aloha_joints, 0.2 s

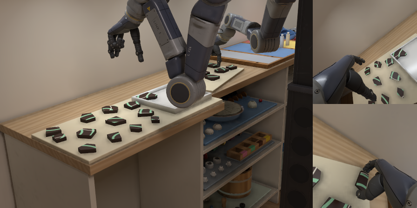R joints 36 38 -2 54 19 -59 -30, 580 -485 32, 0 0 -100, 99 -16 0, 66, tips 15 6 124, 24 87 126, 7 87 125, -10 40 66, -22 39 59. L joints 26 21 -13 132 13 -115 -3, 398 247 233, 0 0 -100, -100 0 0, 96, tips 15 12 123, 23 -106 124, 6 -106 125, -10 -40 66, -21 -39 60. Torso joints 695. Base. Camera -543 1140 532, 64 -69 -34, -74 -67 -4
[0.456, 0.359, -0.219, 2.299, 0.233, -2.001, -0.057, 1.00, 0.015, 0.012, 0.123, 0.023, -0.106, 0.124, 0.006, -0.106, 0.125, -0.010, -0.040, 0.066, -0.021, -0.039, 0.060, 0.631, 0.668, -0.030, 0.946, 0.329, -1.033, -0.528, 0.69, 0.015, 0.006, 0.124, 0.024, 0.087, 0.126, 0.007, 0.087, 0.125, -0.010, 0.040, 0.066, -0.022, 0.039, 0.059, 0.695, 0.000, 0.000, 0.000]

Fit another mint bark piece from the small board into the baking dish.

[0.456, 0.359, -0.219, 2.299, 0.233, -2.001, -0.057, 1.00, 0.015, 0.012, 0.123, 0.023, -0.106, 0.124, 0.006, -0.106, 0.125, -0.010, -0.040, 0.067, -0.020, -0.039, 0.060, 0.631, 0.666, -0.029, 0.941, 0.330, -1.025, -0.532, 0.69, 0.015, 0.007, 0.124, 0.024, 0.087, 0.126, 0.007, 0.088, 0.125, -0.010, 0.040, 0.066, -0.022, 0.040, 0.059, 0.695, 0.000, 0.000, 0.000]
